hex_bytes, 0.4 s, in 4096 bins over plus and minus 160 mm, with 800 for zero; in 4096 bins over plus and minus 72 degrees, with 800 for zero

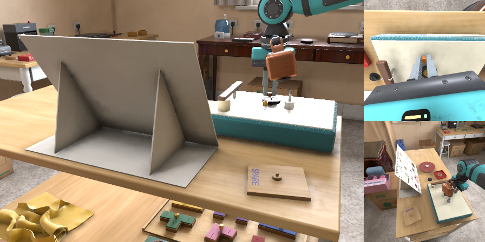R 245 259 900, 0 100 0, 98 0 -19, 13. Camera 341, -1 36 93, 100 2 0

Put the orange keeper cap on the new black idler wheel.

64681E737800800800FFF
